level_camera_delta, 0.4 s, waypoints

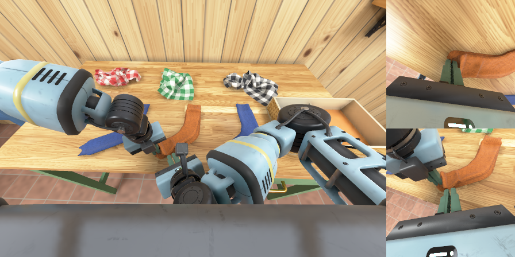R -65 386 156, -36 61 70, 89 0 45, 4. L -137 430 203, 7 100 4, 89 -9 45, 3. Base. Head 0 55. Camera 1245, 0 82 57, 100 0 0

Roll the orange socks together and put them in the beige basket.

R500500500500500500503 L502502502499499500502 B500500500 E499500
